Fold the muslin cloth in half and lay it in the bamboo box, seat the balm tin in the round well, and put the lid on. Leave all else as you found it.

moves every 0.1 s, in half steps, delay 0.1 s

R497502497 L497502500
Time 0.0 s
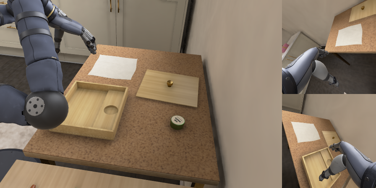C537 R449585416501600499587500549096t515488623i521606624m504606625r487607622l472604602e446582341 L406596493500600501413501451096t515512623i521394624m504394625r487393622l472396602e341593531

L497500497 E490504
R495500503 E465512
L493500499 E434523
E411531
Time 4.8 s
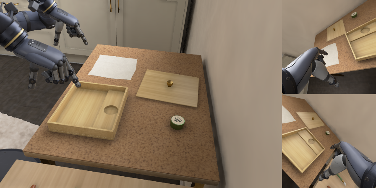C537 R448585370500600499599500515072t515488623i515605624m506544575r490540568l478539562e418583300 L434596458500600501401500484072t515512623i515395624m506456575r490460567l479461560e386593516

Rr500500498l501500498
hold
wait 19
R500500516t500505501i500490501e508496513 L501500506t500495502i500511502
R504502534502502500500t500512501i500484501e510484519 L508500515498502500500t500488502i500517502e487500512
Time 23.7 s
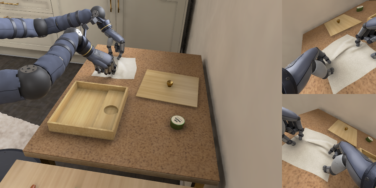C537 R466633466502596528600500492032t514515624i515580626m506544574r490541566l479539559e425586373 L474633501495596473402500519008t515470624i515438625m506456572r491460565l479460558e372609523

hold
Rt500492500
hold
hold
R494500503i500499499 L494498501
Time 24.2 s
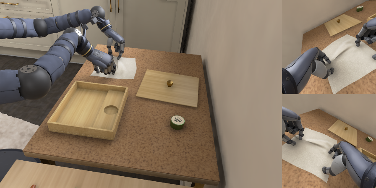C537 R466633466502596528600500492036t514511624i515581626m506544574r490541566l479539559e425586373 L474633501495596473402500519008t515470624i515438625m507456573r491460565l479460559e372609524

R496492501t500497500 L494490501
R500482500t501508500i501494500m500500499r500500499 L496482501t500503500i500494500m500500502r500500501l500501501
R502480498t502518499i501488499m500500497r500500497l500501498 L498480498t500512500i500485500
R500488498t501502500i500502500m500500501r500499500l500500501 L498486498t500515500i500482500
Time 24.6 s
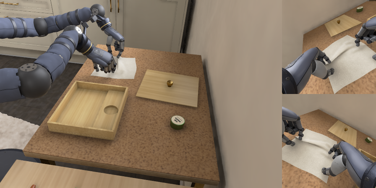C537 R466630466502596527600500492034t515512624i515577625m506544574r490541566l479539559e425585373 L473631502494596473402499518012t515473624i516436625m507456574r491460565l478461559e372608524

Rt500498500m500500501r500500501l500500501 L498496498
R496500499
hold
hold
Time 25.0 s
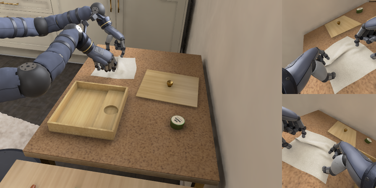C537 R467629466502596527600500492034t515514624i515580625m506544574r490540566l478539560e425584373 L474629502494596473402499519033t515487624i515420625m507456574r491460566l478461560e373607524

R496502499
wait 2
R496502499
hold
R496502499
hold
R498502498t500492500i500508500 Lt500508500i500492500
R504500498t500489500i500510500 L498500500500498498500t500510500i500490500
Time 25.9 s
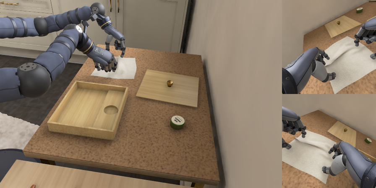C537 R467630466502596527600500492034t515514624i515580625m506544574r490540566l478539560e425584373 L474629501494596473402499519034t515487624i515420625m507456574r491460566l478461560e373607523

R510500497t500491500 L500500500
R516502496500502500500 L502502500
R517504494 L502502498500498500500
R515502494500502498500 L500504498
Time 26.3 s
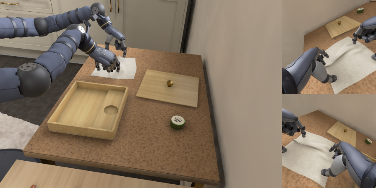C537 R470630466502596527600500491049t515503624i515590625m506544574r490540566l478539560e425584373 L475629502495596473402500518048t515496624i515410625m507456574r491460566l478461560e373607523

R509502495 L500504498
R504504498
R500508498 L496506501500498498500
R496512499 L496510499
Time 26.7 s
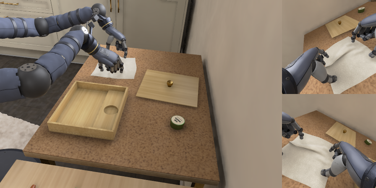C537 R473630465503596527600500490049t515503624i515590625m506544574r490540566l478539560e425585373 L475630501495596473401500517049t515497624i515410625m507456574r491460566l478461560e374607523

R494514499 L496514499
R494514499 L496514501
R496512499 L496512501
R496510499 L496510501
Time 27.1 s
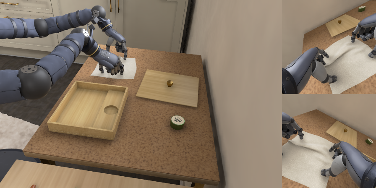C537 R473633465503596527600500490049t515503624i515590625m506544574r490540566l478539560e425586373 L475633501496596473401500516049t515497624i515410625m507456574r491460566l478461560e373609523

R496512499 L496508501
hold
Lt500500501
hold
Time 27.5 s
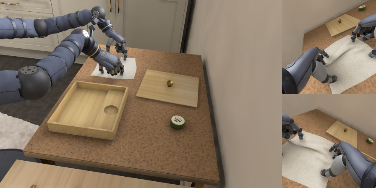C537 R473633465503596528600500490050t516503624i515590625m506544574r490540566l478539560e425587373 L475633501496596473401500516049t515497624i515410625m507456574r491460566l478461560e373609523

hold
Rt499509500i500490500 Lt500491500i500511501
Rt499512500i500486500 Lt500490500i500514501
Rt499513500i500486500 Li500513500
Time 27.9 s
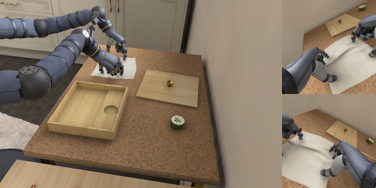C537 R473633465502596528600500490047t516503624i515587625m506544574r490540566l478539560e425587373 L475633501496596473401500516045t515496625i515416626m507456574r491460566l478461560e373609523

Rt500513500i500493500 Lt500490500i500504500
Rt500512500i500495500 Lt499490500i499504500
Rt500512500i500495500 Lt499490500
R500510498t499512500 Lt499490500i500503500
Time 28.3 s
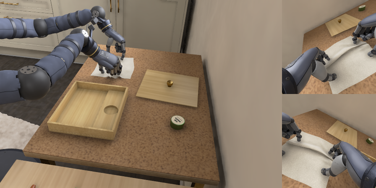C537 R473633465503596528600500491039t516507624i515578625m506544574r490540566l478539560e425587374 L475633501496596473401500516035t516490625i515424626m507456574r491460566l478461560e373609523

Rt499502500i500499500 L500510500t500488499i502514498m500500499r500500499l501499499
Rt500514499i502487498m500500499r500500499l501500499 Lt501474495i503527492m500500497r500500497l501499498
Rt501528495i503474493m500500497r500500497l501500497 Lt502464491i505533488l501500497
Rt502539491i504467488 Lt501473493i503521493m500500497r500500497l500500497
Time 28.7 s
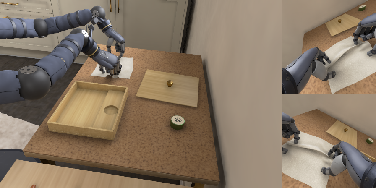C537 R473633465502596528600500491031t516511624i516569624m506544573r490540565l479539559e425587373 L475633501496596473401500516008t516474623i517445621m507456572r491460564l479461558e373609523

Rt502535491i503476491m500500497r500500497l501500497 Lt500494499i500503501m500500497r500500497
Rt498487503i498523507m500500502r500500502l500500502 Lt499518504i496473507m500500503r500500502l500500502
Rt497479504i497530508r500500502l500500502 Lt498519504i496473506l500500503
Rt496475505i497528506 Lt499519503i497474504
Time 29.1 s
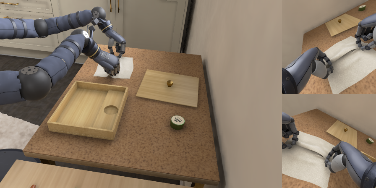C537 R473634465503596527600500490002t517534621i517559623m506544572r490540564l479539558e425587373 L475634501496596473401501516005t516468622i517440623m507456572r491460563l479461557e373609523

Rt497479503m500500502r500500502l500500501 Lt498514502i498486501r499500502l500500502
Rt497484501i499508500m500500501r500500501 Lt499511501i499491500
Ri500501500 Lt498510501
Rt496486500i500496500 Lt498510501i500502500
